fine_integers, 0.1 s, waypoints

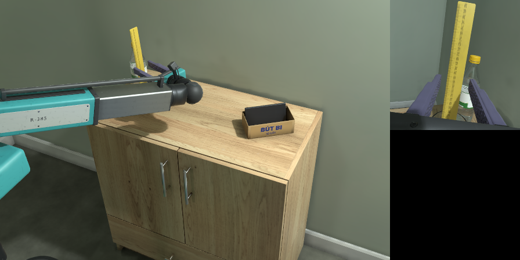R 752 -118 973, 35 94 -5, 94 -35 0, 56. Camera -552 -1040 1943, 68 38 -63, 45 -89 -4
75232,-11778,97250,-15064,-10546,-14364,5576

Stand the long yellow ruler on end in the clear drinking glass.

74611,-13657,97888,-15143,-10606,-14280,5576
